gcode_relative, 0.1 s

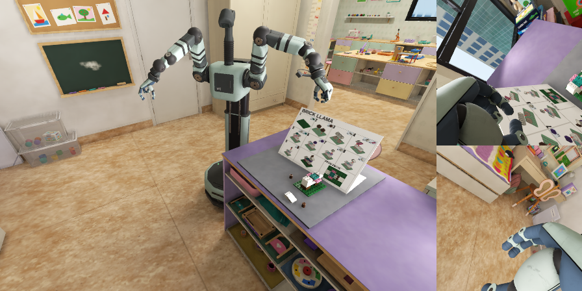R 523 -302 333, 0 0 -100, 50 -87 0, 47, tips 13 9 104, 20 69 105, 5 69 105, -8 34 55. L 294 609 371, 1 0 -100, -51 -86 -1, 3, tips 15 -28 90, 15 -51 92, 6 -36 63, -8 -34 55. Base. Camera 1346 641 752, -73 -42 -55, -48 88 -3

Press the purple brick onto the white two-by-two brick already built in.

T1 G91 G1 X0.0 Y0.0 Z0.0 A0.0 B0.0 C0.0 S47.4
T2 G91 G1 X-23.1 Y-3.3 Z-3.3 A-0.2 B0.1 C1.2 S2.6
